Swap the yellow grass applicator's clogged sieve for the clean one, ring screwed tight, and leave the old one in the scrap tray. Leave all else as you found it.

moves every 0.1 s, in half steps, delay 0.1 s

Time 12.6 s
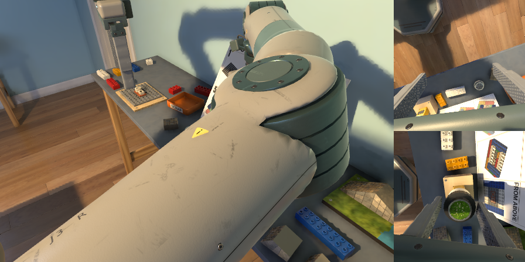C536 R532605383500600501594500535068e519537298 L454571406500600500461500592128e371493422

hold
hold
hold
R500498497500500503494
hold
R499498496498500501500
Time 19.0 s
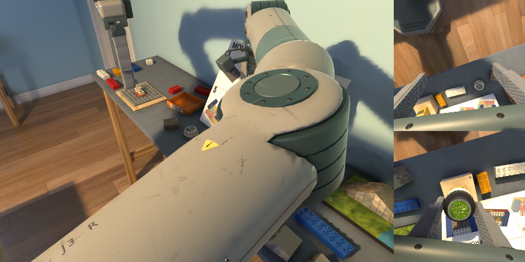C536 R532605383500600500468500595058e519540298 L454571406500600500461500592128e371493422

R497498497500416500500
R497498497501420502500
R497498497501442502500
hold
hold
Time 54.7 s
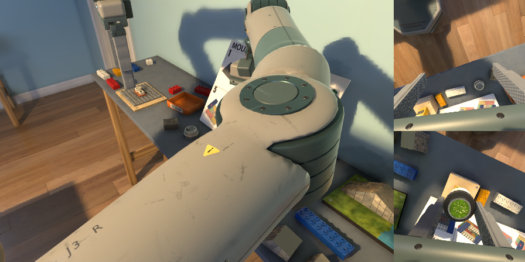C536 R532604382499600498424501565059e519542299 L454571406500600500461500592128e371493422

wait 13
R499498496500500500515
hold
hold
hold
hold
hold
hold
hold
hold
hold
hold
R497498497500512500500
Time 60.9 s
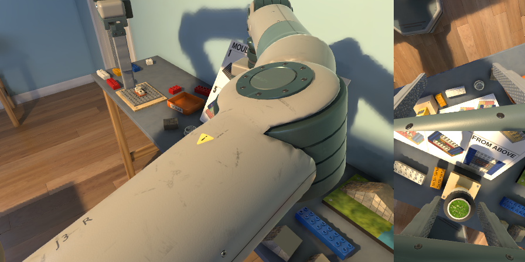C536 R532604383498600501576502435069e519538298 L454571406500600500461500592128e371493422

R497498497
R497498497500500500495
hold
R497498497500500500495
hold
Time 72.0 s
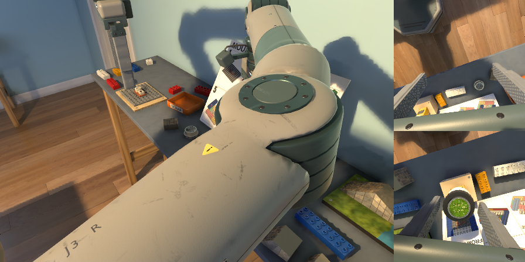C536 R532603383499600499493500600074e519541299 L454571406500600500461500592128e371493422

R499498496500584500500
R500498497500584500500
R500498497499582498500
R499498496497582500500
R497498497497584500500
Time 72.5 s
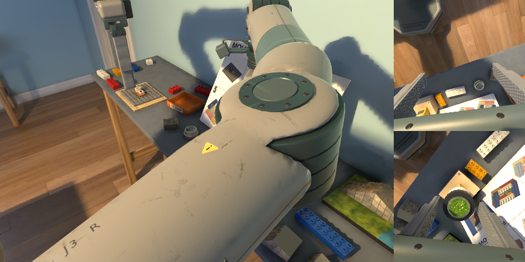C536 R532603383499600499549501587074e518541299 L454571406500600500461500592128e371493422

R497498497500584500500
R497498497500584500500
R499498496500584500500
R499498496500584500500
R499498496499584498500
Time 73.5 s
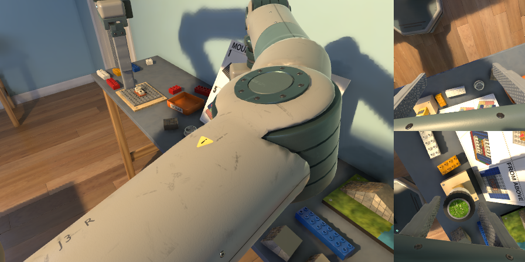C536 R532603383498600499599502490074e518539299 L454571406500600500461500592128e371493422

R499496496499584498500
R497498497499584498500
R497498497499580498500
R499498498500558500500
hold
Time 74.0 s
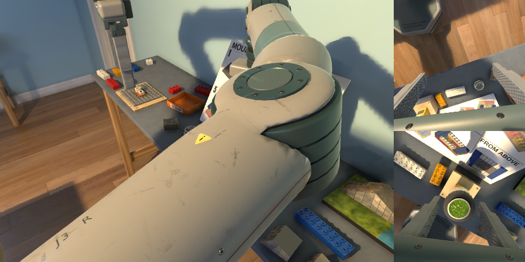C536 R532603383499600499579501439074e518539299 L454571406500600500461500592128e371493422

hold
R499498496500504500500
hold
hold
hold
R499498496500500500495
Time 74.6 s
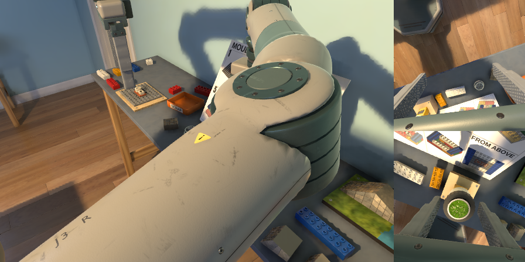C536 R532603383498600499576501435074e518539299 L454571406500600500461500592128e371493422

hold
R497496497500500500495
hold
R497498497500500500495
hold
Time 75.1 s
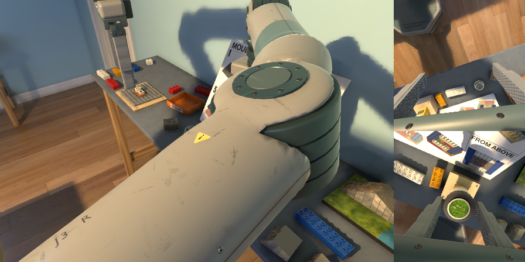C536 R532603383498600499576501435059e518538299 L454571406500600500461500592128e371493422

R499498496500500500495
hold
hold
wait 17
R500498497500482500500
R500498497502450499500
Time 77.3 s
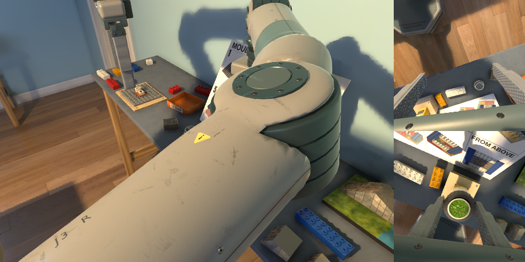C536 R532603383498600499576501435059e518539299 L454571406500600500461500592128e371493422

R499498498503422500500
R497498497503404500500
R499498498503396500500
R499498498503392500500
R499498498501392502500
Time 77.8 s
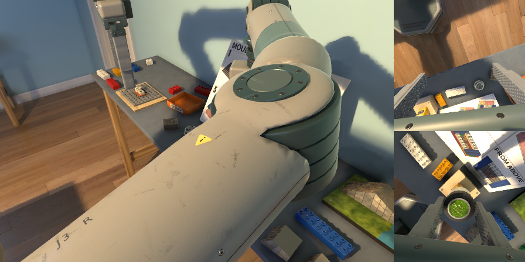C536 R532603383499600499598501478059e518539299 L454571406500600500461500592128e371493422

R499498498501392502500
R497498497501392502500
R499498496503392500500
R499498496503392500500
R499498496501392502500
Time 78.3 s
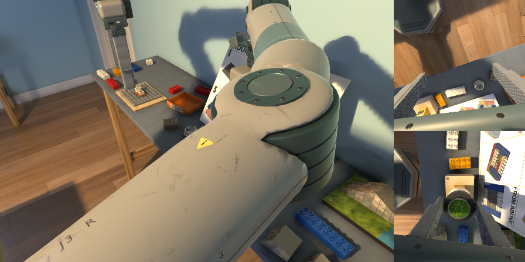C536 R532603383499600499582501557059e518540299 L454571406500600500461500592128e371493422

R497498497501392502500
R497498497501392502500
R497498497503392500500
R497498497503392500500
R500498497503392500500
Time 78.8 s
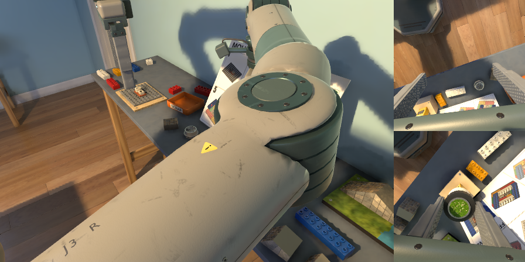C536 R532603383499600499521501598059e519541299 L454571406500600500461500592128e371493422

R499496498501392502500
R497496497500392500500
R497496497502392499500
R497498497503392500500
R499498496501410502500
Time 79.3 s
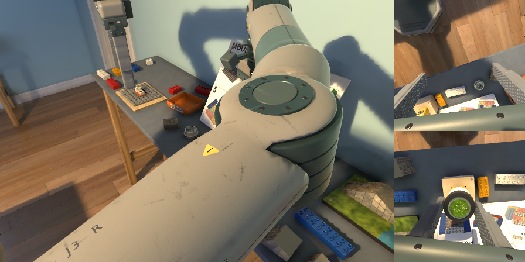C536 R532603383499600499449500586059e519542299 L454571406500600500461500592128e371493422

R499498496501442502500
hold
hold
hold
hold
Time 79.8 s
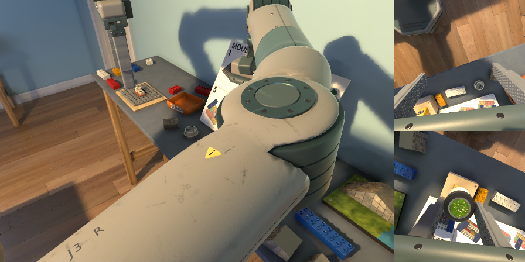C536 R532603383498600499424499565059e519542299 L454571406500600500461500592128e371493422

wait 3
R497496497
hold
R497494497
hold
hold
R499494496
hold
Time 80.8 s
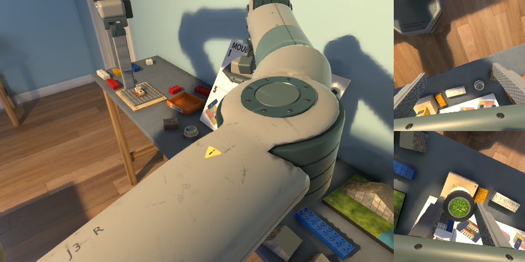C536 R532602383498600499424499565059e519542299 L454571406500600500461500592128e371493422

R499494496
hold
R500494497
hold
hold
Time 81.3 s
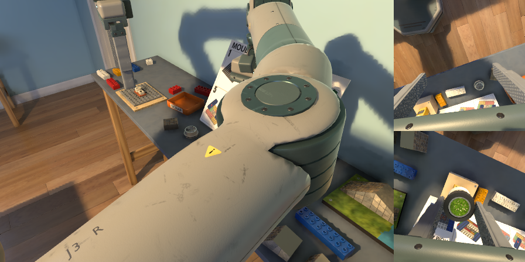C536 R532602383498600499424499565059e519542299 L454571406500600500461500592128e371493422

hold
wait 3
R497488497500500500490
R497480497
R497468497
R499460496
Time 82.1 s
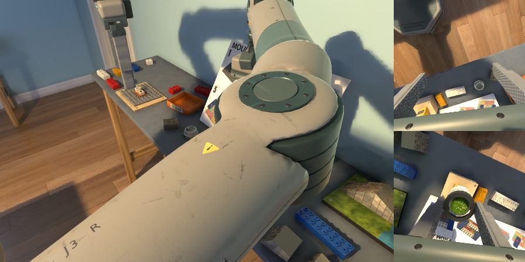C536 R532599383498600499424499565058e518540299 L454571406500600500461500592128e371493422

R499452493
R501450489
R504456476
R510464461
R515472442
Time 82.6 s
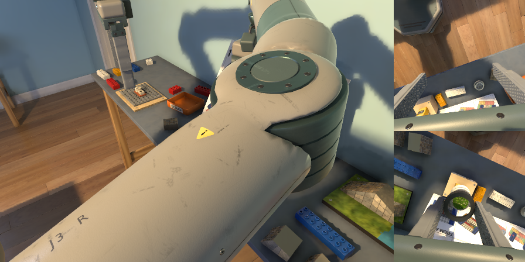C536 R533591380498600499424499565058e519535297 L454571406500600500461500592128e371493422

R519476428
R522482418
R522486416
R523490417
R523494417
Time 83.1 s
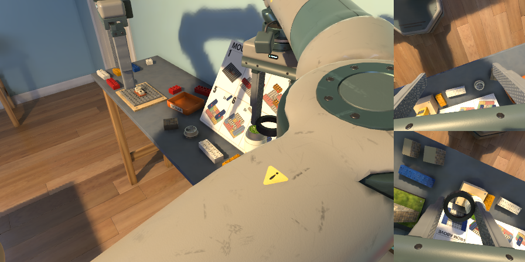C536 R537588366499600500424499565058e530533281 L454571406500600500461500592128e371493422

R525496419
R523498417
R525498419
R524498422
R525498426
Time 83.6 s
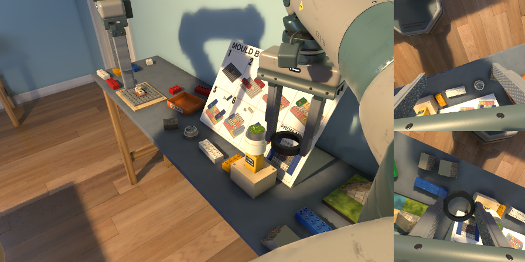C536 R542587350498600500424499565058e538534266 L454571406500600500461500592128e371493422

R524498427
R523498430
R522498431
R520498435
R518498437
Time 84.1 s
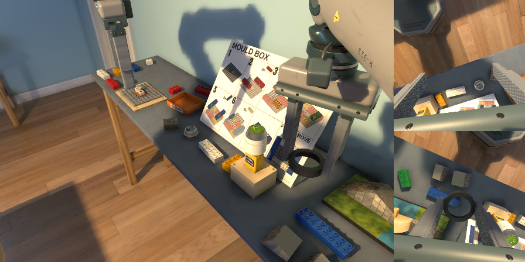C536 R546587336498600500424499565058e542535253 L454571406500600500461500592128e371493422

R516498443
R516498449
R515498457
R512498464
hold
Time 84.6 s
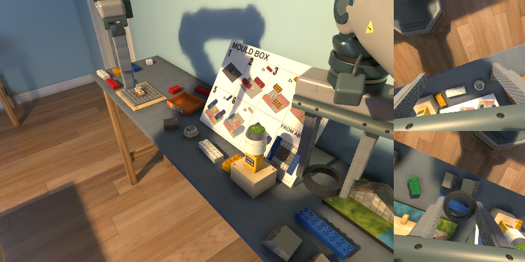C536 R549587327498600500424499565058e544535244 L454571406500600500461500592128e371493422

hold
hold
R499498496
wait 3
L499498498
L496498501499498498500
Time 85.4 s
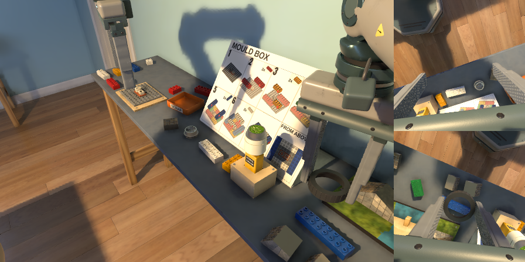C536 R550587326498600499424499565058e544536242 L454571406500600500461500592128e371493422

L495498504
L492496506497496497500
L490496510497494497500
L487496513498492494500e480514503
L487496516498490494500
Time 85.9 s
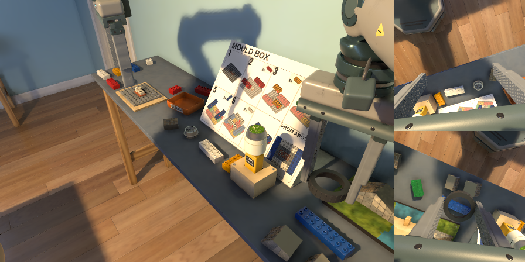C536 R550587326498600499424499565058e544536242 L453571408502600498458503591128e367496423

L485498517495490494500
L485498520494490492500
L483500521494488492500e466536509
L482502522492488491500
L482504522491488492500e463542509
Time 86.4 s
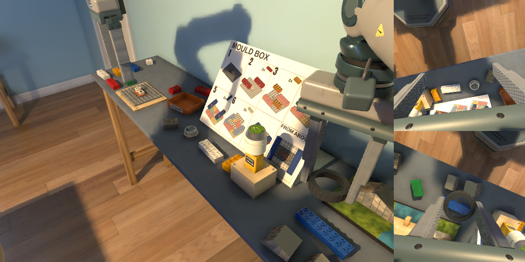C536 R550588326498600499424499565058e544536242 L450571413508600494452509587128e360503425

L482506522490488490500
L485508523490488490500
L486512521487488490500
L488516520487488490500
L491518518487490490500
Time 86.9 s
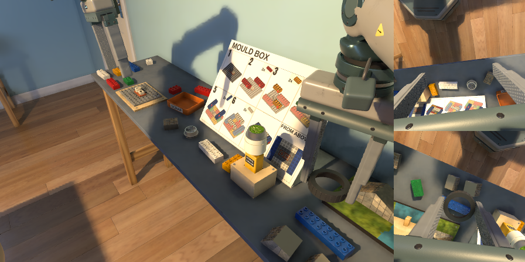C536 R550587326498600499424499565058e544536242 L447573418515598486446520581128e352515428

L496522514487490490500
L500524510484492490500e486576521
L506526508484494490500e494584525
L511526504482496491500e504590527
L518528501482498491500e513590528
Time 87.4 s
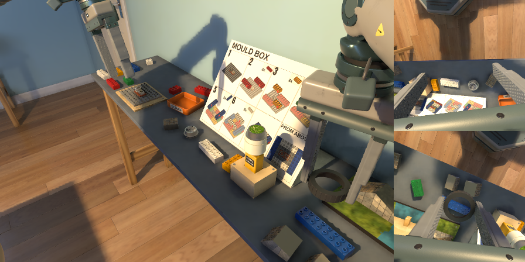C536 R550587326498600499424499565058e544536242 L448578420523594476443533575128e348530432

L526528494482500491500e521590529
L532528489484502493500e532590531
R499498496 L539528484484504493500e541588531
L546526481485506494500
L552520476487508493500
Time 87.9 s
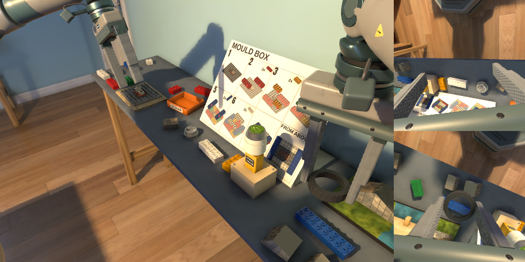C536 R550587326498600499424499565058e544536242 L454584419528589465446545571128e354547437

Re498502501 L557516472488510494500e571572531
L561514467491512495500
L566508465492514496500e588552530
L571504461493518498500e598542526
L571498458496518498500e598528524
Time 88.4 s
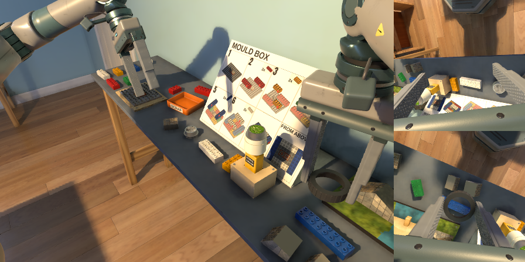C536 R550587325498600499424499565058e544535242 L467587413527586456454552572128e369559442

L572494455499518498500e600518520
L569490452503518500500e601508517
L568484453506518501500e605496513
L568482453507518502500e606486510
L566480455508518504500e607476506
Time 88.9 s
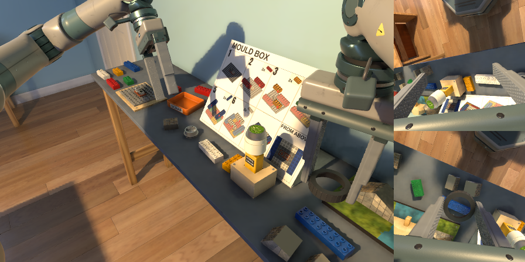C536 R550587325498600499424499565058e544535242 L481586404521586454463551578128e389560445

L566480455511516504500e605468503
Re499500506 L565480456512514506500e603462497
Re499498506 L563482457515512506500e599456492
L561484461516510507500e596452489
L561486467518508509500e593444485
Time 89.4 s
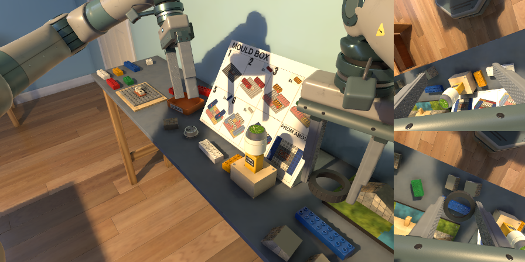C536 R550587325498600499424499565058e544535242 L492583396513590458469544584128e405554445

L559488471518504509500e589438480
L557490475520502509500e584436476
L553490480522500508500e578434473
L549490484522500508500e574432471
L545490489522498508500e566432470
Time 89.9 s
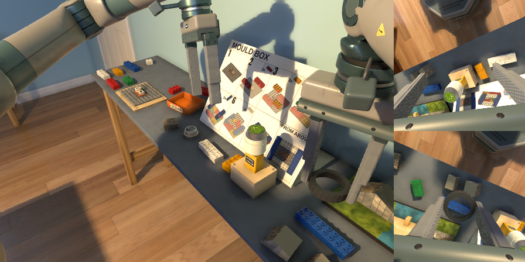C536 R550587325498600499424499565058e544535242 L505581391505596472469529591128e425540439

L542490495523496507500e561434467
L537490498523496507500e553438467
L532488502522494505500e548442467
L528484503521494504500e542444469
L525484506521494504500
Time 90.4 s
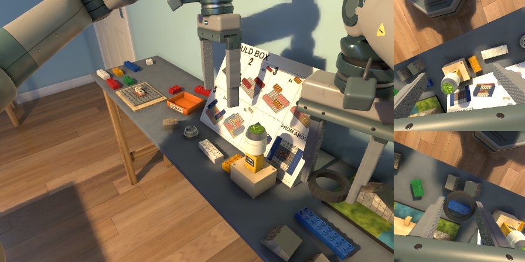C536 R550587325498600499424499565058e544535242 L512580391501599485465515593128e433529434

L521484507518496503500e532454472
L518486506517496502500
L515486506514496502500e520464477
L511488504511496501500
L508490504508496501500
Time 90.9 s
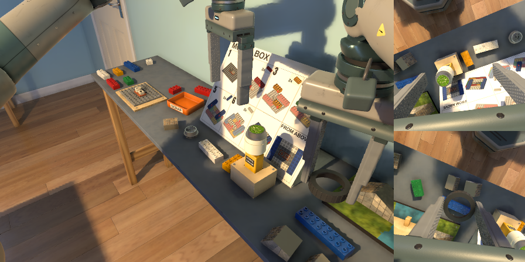C536 R550588325498600499424499565058e544535242 L516577392500600497462503593128e438520429

L504492502
hold
R499498498
L499498498502500499500
hold
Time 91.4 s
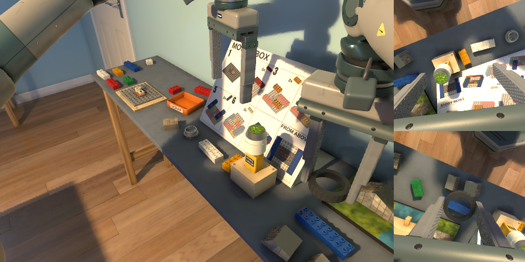C536 R550587325498600499424499565058e544535242 L517576393500600499461500592128e439518427

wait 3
L497496497
L496496495
hold
L498496494
hold
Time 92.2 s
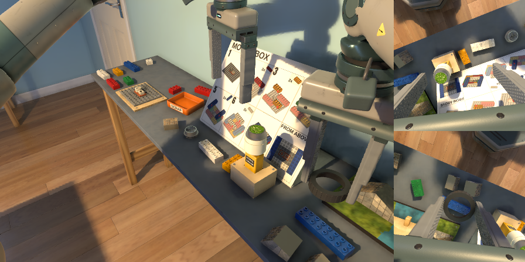C536 R550587325498600499424499565058e544535242 L517576393500600500461500592128e439518427

hold
hold
L499498498500500500489
L503502495
L511504491500500500478e518498491
L519510485
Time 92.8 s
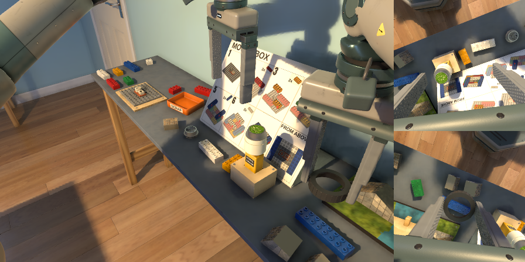C536 R550587326498600499424499565058e544535242 L517576392500600500461500592128e440518427

L525512483500500500466
L528518480
L531522478500500500489
L532524477
L531526475502500499489
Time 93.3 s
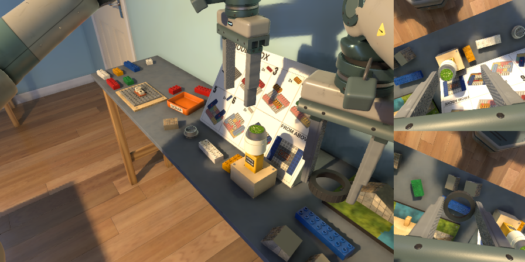C536 R550587325498600499424499565058e544535242 L523580389500600499461500592083e444518425

L530530476
L529534479502500499489
L526536482
L524540486500500500494
L520540487e527518489
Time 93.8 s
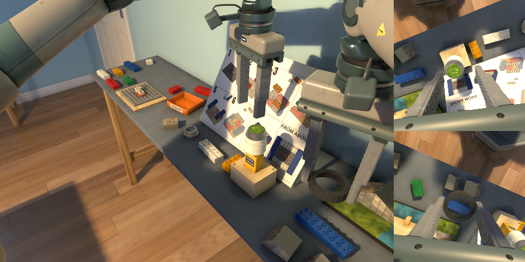C536 R550587325498600499424499565058e544535242 L529587385500600500461500592055e452522421

L518540488
L514542489
L511542491
L506540495
L502536499
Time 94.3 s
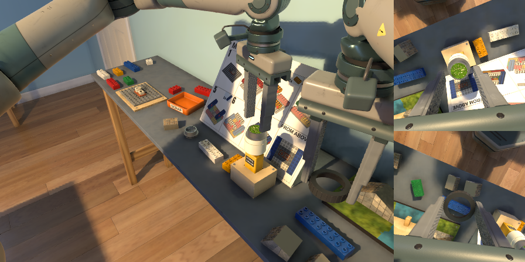C536 R550587325498600499424499565058e544535242 L532596383500600500461500592055e455525420

L499530498
L499524498
hold
L499508498
hold
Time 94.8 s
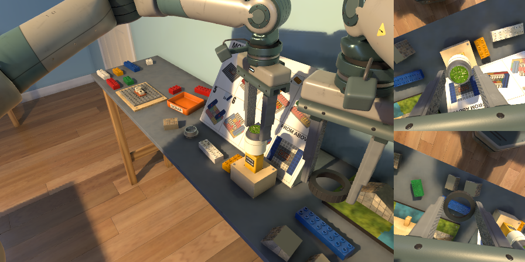C536 R550587325498600499424499565058e544535242 L532601383500600500461500592055e456528421

hold
hold
hold
L496498498500500500496
L495500497
L495500497500500500496
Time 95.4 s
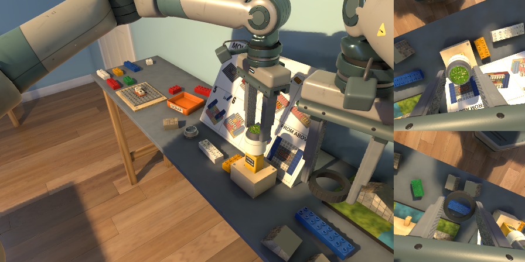C536 R550587325498600499424499565058e544535242 L532601383500600500461500592051e456528421

hold
L499498498500500500496
hold
L499498498500500500496
hold
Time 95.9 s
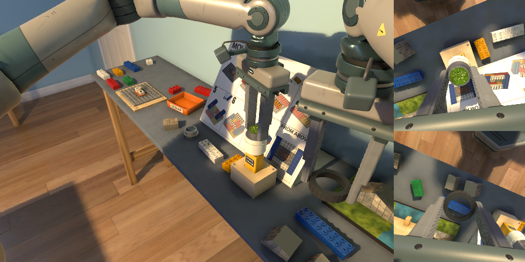C536 R550587325498600499424499565058e544535242 L532601383500600500461500592040e456528421

L497498497500500500496
hold
hold
L499498498
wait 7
L497492497
L497488497
L497480497
L499478498
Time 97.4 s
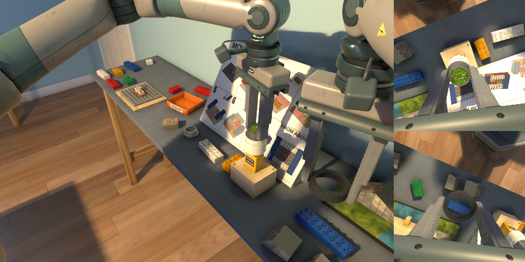C536 R550587325498600499424499565058e544535242 L532601383500600500461500592039e456528421

L499474498
L499474498
L497476497e502486493
L497480497
hold
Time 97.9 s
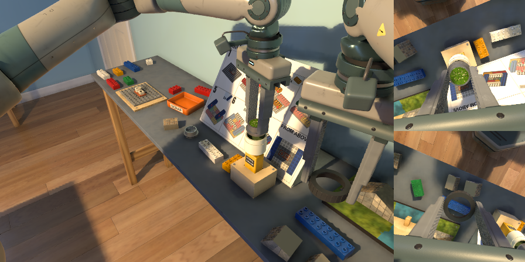C536 R550587325498600499424499565058e544535242 L532596383500600500461500592039e455525420

hold
L497496500
hold
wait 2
L492494506
L486490514
